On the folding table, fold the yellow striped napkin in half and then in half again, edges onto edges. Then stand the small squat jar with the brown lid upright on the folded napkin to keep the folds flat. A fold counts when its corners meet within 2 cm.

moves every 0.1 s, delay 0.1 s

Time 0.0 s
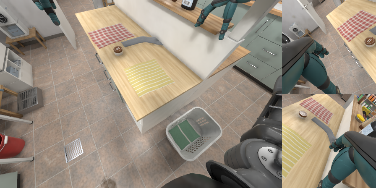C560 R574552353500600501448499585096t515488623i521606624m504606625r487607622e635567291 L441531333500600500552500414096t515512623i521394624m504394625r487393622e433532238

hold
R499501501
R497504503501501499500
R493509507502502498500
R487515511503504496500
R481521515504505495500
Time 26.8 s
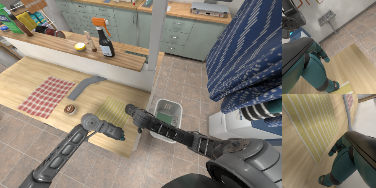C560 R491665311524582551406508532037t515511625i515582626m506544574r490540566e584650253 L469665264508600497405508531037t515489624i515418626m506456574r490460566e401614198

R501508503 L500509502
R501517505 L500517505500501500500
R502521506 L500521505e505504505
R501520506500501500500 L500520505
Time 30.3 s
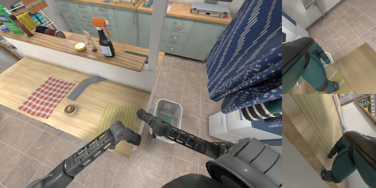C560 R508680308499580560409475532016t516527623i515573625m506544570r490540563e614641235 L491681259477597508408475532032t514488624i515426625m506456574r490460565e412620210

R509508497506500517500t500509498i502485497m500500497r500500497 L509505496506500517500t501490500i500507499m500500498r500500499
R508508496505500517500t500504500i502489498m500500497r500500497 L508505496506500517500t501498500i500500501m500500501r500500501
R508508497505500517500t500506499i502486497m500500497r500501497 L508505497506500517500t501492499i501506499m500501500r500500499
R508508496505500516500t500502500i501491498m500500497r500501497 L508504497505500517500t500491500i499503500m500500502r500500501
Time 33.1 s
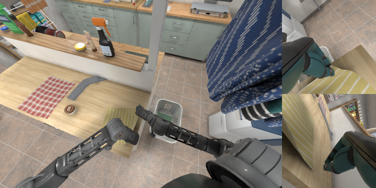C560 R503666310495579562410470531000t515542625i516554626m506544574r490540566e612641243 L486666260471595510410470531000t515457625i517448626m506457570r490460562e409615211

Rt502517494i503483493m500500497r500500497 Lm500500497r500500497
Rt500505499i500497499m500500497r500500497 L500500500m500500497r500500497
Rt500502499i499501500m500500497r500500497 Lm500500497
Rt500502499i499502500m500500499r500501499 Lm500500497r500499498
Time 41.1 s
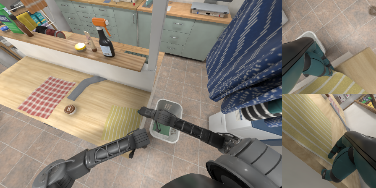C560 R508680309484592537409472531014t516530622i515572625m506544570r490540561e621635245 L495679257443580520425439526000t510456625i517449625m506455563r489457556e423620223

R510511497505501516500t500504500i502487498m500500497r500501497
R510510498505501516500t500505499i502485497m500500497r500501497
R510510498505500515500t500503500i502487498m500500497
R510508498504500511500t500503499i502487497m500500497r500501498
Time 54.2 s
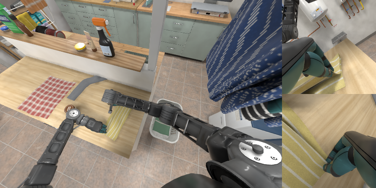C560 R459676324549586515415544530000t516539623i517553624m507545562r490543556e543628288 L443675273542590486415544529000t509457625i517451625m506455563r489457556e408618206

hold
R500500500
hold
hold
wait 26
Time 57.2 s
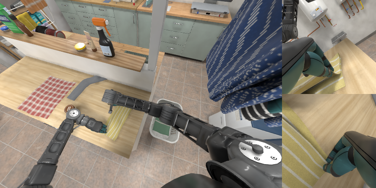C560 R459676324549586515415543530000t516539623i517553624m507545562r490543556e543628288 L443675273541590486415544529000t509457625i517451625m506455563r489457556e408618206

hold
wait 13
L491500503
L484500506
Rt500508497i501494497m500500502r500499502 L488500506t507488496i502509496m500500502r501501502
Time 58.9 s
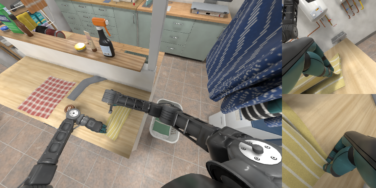C560 R459676324549586515415543530000t516539623i517553624m507545562r490543556e543628288 L440675274541590486415544529000t509457625i517451625m506455563r489457556e408617208

R501500500t499500500i499501500m500499504r500498506 Lt507500499i500497500m500501505r501501505
Rt499495501i499506501m499499509r500497507 Lt506509500i498487502m500503508r501503507
Rt499493501i499507501m500499506r500498507 Lt506510500i497488501m500501509r500501506
Rr500500505 Lt506509499i498490500r500501505
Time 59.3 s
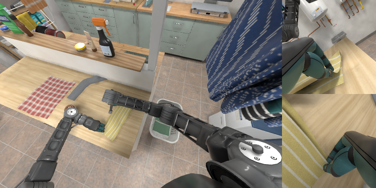C560 R459676324549586515415543530000t515537624i516557625m506543569r490540562e543628288 L438675275541590486415544529000t513462625i516444626m506457569r490459561e409617209

Rt500497500i499502500m500500502 Lt501504499i499497499m500500502r500501504
Rm500500502 Lt500501500i500499500m500500501
Rt500496500i499504500 L499500500t499503500i500497500
R499500500500500503500m500500502 L498500500501500503500
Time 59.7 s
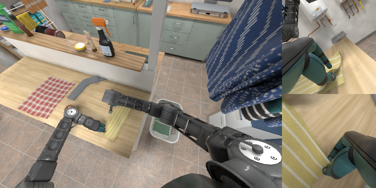C560 R460676324549586515415543530004t515533624i515561625m507543572r490540566e543628288 L438675275541590486415544529005t516468624i515439625m506457574r490460566e409617209

R497500501502500506500t500494500i500506500m500500502 L496500501502500506500t500506500i500494500e493494497
R494500502504500510500i500504500 L494500502504500510500
R490500503505500514500t500495500i500505500 L491499504505500514500t500505500i500495500
R489501504505500517500t500497500 L489500504505500517500
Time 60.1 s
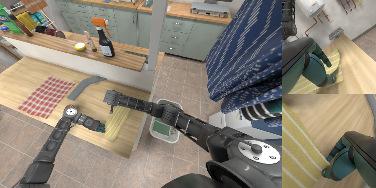C560 R457675325539590518411533531013t515527624i515567625m507543574r490540566e548631288 L436676275531595490411533531013t515473624i516433625m506457574r490460566e405614207

R487500505506500517500t500497500i500504500 L487500505506500517500t500504500i500496500
R485498505505500515500t500498500 L485498505505500514500i499498500
R484495505504500512500t500496500i499504500 L485494505504500511500t500504500i499496500
R487484505502500507500 L487483505502500507500
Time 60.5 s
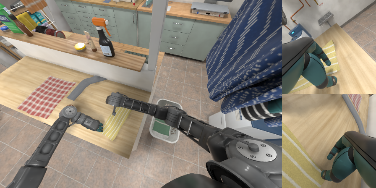C560 R451675327518595525406509533019t515524624i515571625m507543574r490540566e552634286 L429675278509600497406510533019t515477624i515430625m506457574r490460566e402610205

R490473503t501495500i500504500 L490472503501500503500t500505500i500495500
R494466502t500496500 L494466502
R498468499500501501500t500494500i500505500 L498468500500499500500t500506500i500495500e492487498
R501479491498506504500t500493500i500507500 L502481499497494499500t500507500i500493500
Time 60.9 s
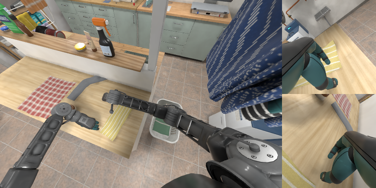C560 R447664329514596526406505533026t515518624i515575625m507543574r490540566e549631288 L425664279504600499406505532026t515482624i515425625m506457574r490460566e398605203

R503493483496511508500e509506496 L503494498493488498500
R504502477495514509500e514508496 L503502496492486497500
R504502477495515510500e513510492 L503502497492485497500
R503501476495515510500e511510490 L502501496492485497500
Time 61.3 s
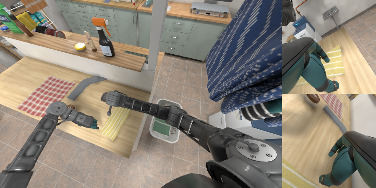C560 R448661321507598519412497548035t515512624i515581625m507543574r490540566e554635285 L427661278508599491402509516036t515488624i515418625m506457574r490460566e398605202

R504502477495515510500e511509492 L503502497492485497500
R503502478495515510500e510510488 L503502497492485498500
R503502477494514510500e508512483 L503502496492485498500
R503501476494514510500e508511485 L502501496493486497500
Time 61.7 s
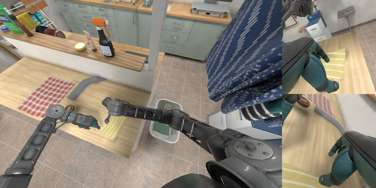C560 R449662311495599511426489566035t515512624i515582625m507543574r490540566e558639280 L428661276515597481401513492036t515488624i515418625m506457574r490460566e397607198

R504501477495515510500e508508489 L503502497493486497500
R503502476495515510500e507509486 L503502497492485498500
R503502476495514510500 L502502496492485498500
R503502476495514510500 L503502496492485497500
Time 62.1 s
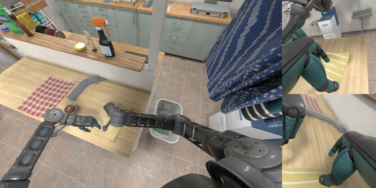C560 R450662301481598506444485581035t515512624i515582625m507543574r490540566e561643273 L430662274523594474406514469036t515488624i515418625m506457574r490460566e396608194

R504501477495515510500 L503502496493485497500
R504502476494515510500 L502502496493485498500
R503502476494514510500 L503502496492486498500
R503502476495514510500 L503501496492486497500
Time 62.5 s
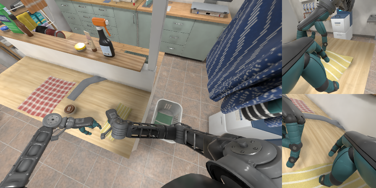C560 R451663290468595503465485593035t515512624i515582625m507543574r490540566e563648261 L431663272532590470416513448036t515488624i515418625m506457574r490460566e395608189

R503501476495515510500 L502502496492485497500
R504502475495515510500 L502503495492485498500
R503502476495515510500e503504474 L503502496493485498500e496496486
R503502476495515510500 L503502496493485498500
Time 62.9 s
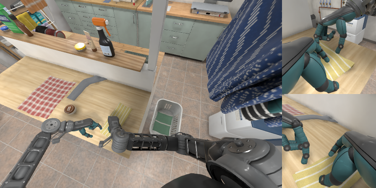C560 R452663280454589505488489599035t515512624i515582625m507543574r490540566e565651249 L433663270543584467429508430036t515488624i515418625m506457574r490460566e394608183

R503502476495515510500 L502501496492485497500
R503502475495514510500 L502502495492485497500
R503502476495514510500 L503502495493486498500
R503502475495515510500 L502502496493486498500
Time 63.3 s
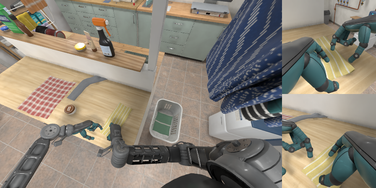C560 R453664270443581509511497599035t515512624i515582625m507543574r490540566e565652237 L434664269553579468447502415036t515488624i515418625m506457574r490460566e393607177

R503502476495514510500e499499484 L502502496492485498500
R502502479496512508500e498500498 L502502496493487498500
R502502485497510506500e497500504 L502501497495490498500
R501501491498506504500e498500503 L501501498497494499500
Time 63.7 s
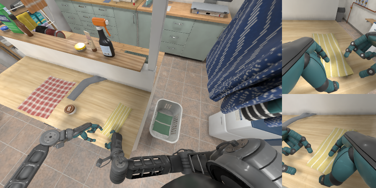C560 R453664261435574516530506595035t515512624i515582625m507543574r490540566e565651233 L435664267561574471464493407036t515488624i515418625m506457574r490460566e393605172

hold
L501500500
hold
R500501500 L500502500
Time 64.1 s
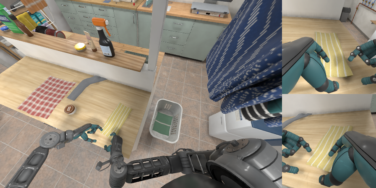C560 R454665259434573517533508594035t515512624i515582625m507543574r490540566e565651234 L436664267562573472467492406036t515488624i515418625m506457574r490460566e392605171

R500509499 L498510500
R500518498 L497519500
R500522497 L497524500
R499522497 L497523501
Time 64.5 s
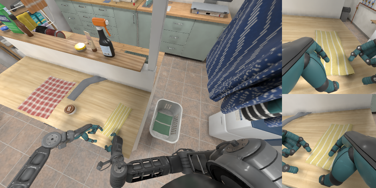C560 R453669259434573517533508594035t515512624i515582625m507543574r490540566e566651233 L435670267562573472467492406036t515488624i515418625m506457574r490460566e394608172

R500518498 L498519501
R500514500 L499514500
R500511500 L500511500
R500508500 L500509500e500501503
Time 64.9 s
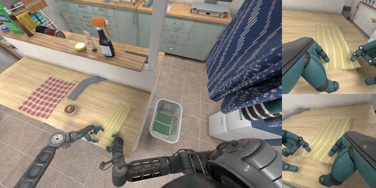C560 R453677258434573517533508594035t515512624i515582625m507543574r490540566e567652233 L434677267562573472467492406036t515488624i515418625m506457574r490460566e395611174

R500505500 L500505500
R500502500
L500502499
Li499499500
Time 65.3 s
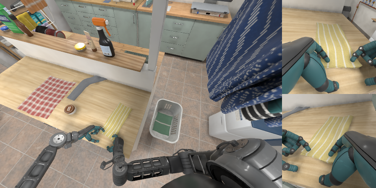C560 R453678258434573517533507594035t515512624i515581625m507543574r490540566e567652233 L434679267563573472467493406036t515488624i516419625m506457574r490460566e395611174

hold
R500503500 Li498498500
R500505500
R500505500
R500505499
Ri498502501
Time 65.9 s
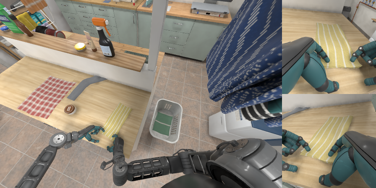C560 R453678258434572518533507594035t515512624i516581625m507543574r490540566e567652233 L434679267563573472467493406036t515488624i515419625m506457574r490460566e395611174

hold
R500505499498499499500 L500503498i498497500
R499505496497495497500i498503500e502500506 L499504494500500502500
R499506492497491496500i497503500 L497505489500500504500
R498506488497488495500 L495505483500500505500
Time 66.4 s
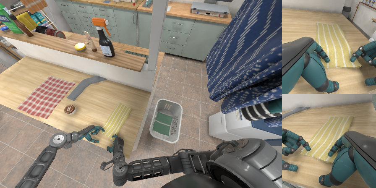C560 R453678257435574515529506595037t515512624i516584626m507543574r490540566e567652234 L434679266562574473467493406037t515488624i516416625m506457574r490460566e395610172

R497506485497488495500i497498500 L494505479500500505500i497502500
R497506482497488495500i498494500 L493504476500500505500i497506500
R497506481497488494500t500502500i499494500 L494505476500501505500t500497500i498506500
R498507485500490495500i500499500 L496507480505501503500i499506500
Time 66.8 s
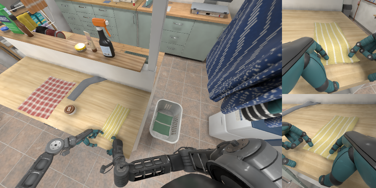C560 R452678252438579505514505599040t515512624i515591625m507543574r490540566e568652236 L431679259557579476468494406040t515488624i515410625m506457574r490460566e393606165

R499508490503492496500t500506500i500493501m500500499r500500499 L497509484511500500500t500496500i500512500
R500508492505493496500t500511499i500487500m500500497r500500497 L498509486514500497500i500513500
R500508493506494496500 L498508488515501496500t500499500i499505500
R499508492510496497500t500510499i499484500m500500497r500500497 L498508490515501495500t500493500i499508500m500500498r500499498
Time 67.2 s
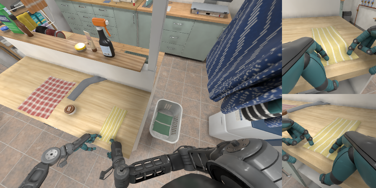C560 R452679249443582505504497600031t515520624i517589625m507543572r490541564e568652238 L430681255559581491468512406033t515484624i516416625m506457574r490460566e395607157

R499509491513499499500i499488500m500500497r500500497e494499503 L498507490514500495500t501491499i500509500m500500497r500500497
R498509491515500500500t501507499i500486499m500500497 L498506491515500495500t501488498i501514499m500500497
R497509491515500499500t500504499i499489499m500500497r500500497 L499506492515500495500t501492499m500500497r500500497
R497508491515499499500t501507499i500486499m500500497r500501497 L499506492515500495500t500491499i500512499m500500497r500500497
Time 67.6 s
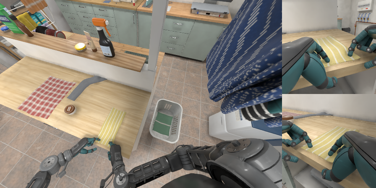C560 R451681247443580522502475597018t515529623i517580625m507544568r490541561e565652238 L429683253564576509469536412020t516474623i516423625m506457571r490460563e399612152

R498507491516499499500t500503500i499490499m500500497 L498505492515500495500t500495500i500508499m500500497r500500497e516520492
R498507492516500499500t501506499i500487498m500500497r500501497e485498504 L498505492515500495500t500493499i500511499m500500497r500500497e519523492
R498507492515500499500t500503500i500491499m500500497e481497508 L498504491513500495500t500496500i500508499m500500497r500500497e519522493
R497505493515500500500t499494502i499499500m499500509r500499508e483497505 L498502493508500497500t500494499i500511498m500500497e514514495
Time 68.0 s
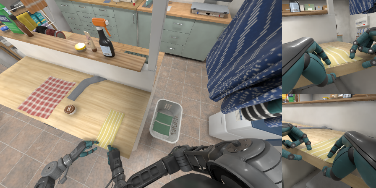C560 R450683244444573540501452588009t516535622i516574625m507544565r490542557e558651240 L429683250570567525473557422009t516467622i516429625m506456567r490460559e407620149

R497504493513500500500t499498501i499495500m500500508r500499507e486497499 L499501494t499503502i499496501m500500508r500500507e507507496
R497502493508500500500t499495501i499499500m500500509r500499508 Lt499506502i499499501e504503497
R498500495t500503499i500494499m500501501r500500501 L501500500t499502501i500504500m500500506r500500505
R499499498t500500501i500491500m500500502r500500502 L502499502t500498501i500510500m500499502r500500502e504504500
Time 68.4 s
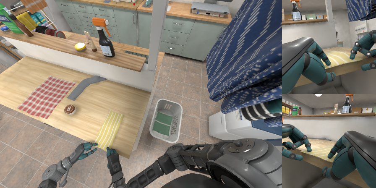C560 R449683242444565551502439579013t515531623i515574625m507543573r490540565e554650239 L428683249571565528474561425011t515468624i515429625m506457573r490460565e409622147

R499499501i500489500 L501499502t500499500i500502500e505505500
R500499502t500500501i500490500 L501499502t501494499i501506499m500500499r500500499e503503500
R500500502t500502501i500498500 L501499502t500497500i500500499m500500501r500500501e500501501
R500500503t500503500i500501499 L501498502e500501501
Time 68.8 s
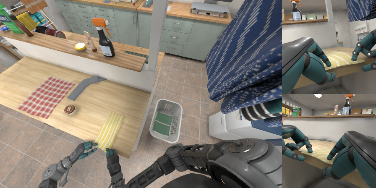C560 R449682242444565551502439579009t515532624i515568626m507543574r490540566e554650239 L428683250571565528474561425005t515465624i516434625m506456573r490460565e410623147

R500500503t500504500 L501498502t499499501m500500501r500500501
R500499503t500505500i500502500 L501497502t500497501i500498501
R500498502 L500497501t500496500i500498501
R500497501t500504500 L499498500t500495500
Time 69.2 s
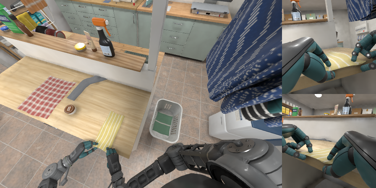C560 R449682244444565551501439579005t515537624i515569625m507543574r490540566e555650240 L429681250571565528474561425003t515462625i515432625m507456575r490460566e410623147

R500495501499500500500t500504500 L500497501499500500500t500494500
R501488504494500502500t500504500 L501489504494500502500t500495500
R502480508488500504500t500504500 L503480508488500504500t500495500
R504476513486500504500t500505500 L504475513486500506500i500502499
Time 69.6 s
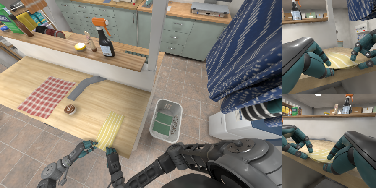C560 R449678245443567547502444583001t515541625i515570625m507543574r490540566e558651241 L429678251570568524473556421000t515456625i515432626m507456575r490460566e406618147

R505476516486500505500t500505500 L506475515486500505500t500496498i500507499m500500499r500500499
R506477519486500505500 L507476518486500505500t500498499i500505500m499500500r499500500
R506479520486500505500t500501499i500497500 L506479520486499505500
R505487514492500503500t500506497i501491498m500500498r500500499 L504486514491499503500i500504501
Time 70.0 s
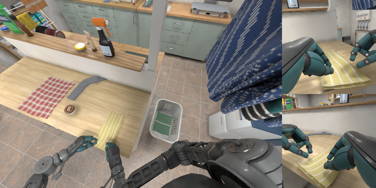C560 R451668251438572532505464593000t516546625i515570625m507543574r490540566e565651246 L432668258564576508469535412000t515452624i515437625m506456574r490460566e399610151

R502496505497500501500t499501500i500495500m499500500r500499500 Li500505500
R500500499t500496501i500496500 Lt500501501i501506500r501500500
Rt500494501m500500501r500500501 Lt500504500i501507499m501500500
R500501499t500487500i500498500e498500503 L499501499t500512500i500499500
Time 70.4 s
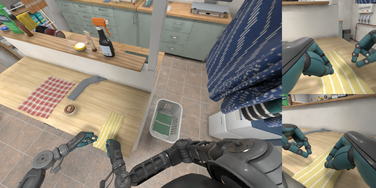C560 R452666253437572528506469595000t515546624i516564625m506543574r490540566e566651246 L432666260563578504469530410000t515454625i516441626m506456574r490460566e398610152

R498504493502500498500t500479500i500508500 L498504493502500499500t500523499i499487499
R495506487504500497500t499480500i499508500 L496506487504500499500
R494507482504500496500t500487500 L494508483504500499500e502495488
R495507483504500496500 L494508483504501499500t500505500e502495489
